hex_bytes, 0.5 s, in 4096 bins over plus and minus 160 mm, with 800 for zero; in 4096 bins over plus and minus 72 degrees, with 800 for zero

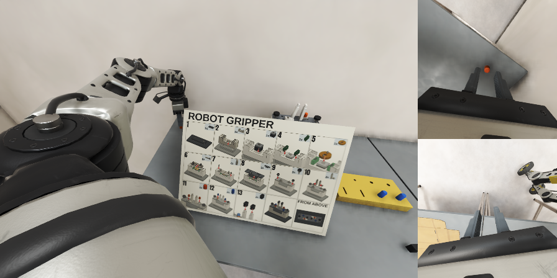R 590 271 -159, 0 100 0, -99 0 -16, 28. L -138 463 655, 0 100 0, -18 0 98, 32. Base. Head 52 41. Camera 503, 0 66 75, 100 0 0

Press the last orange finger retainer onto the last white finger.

800800800800800800BE67F87F2908800800800B56800800800800800
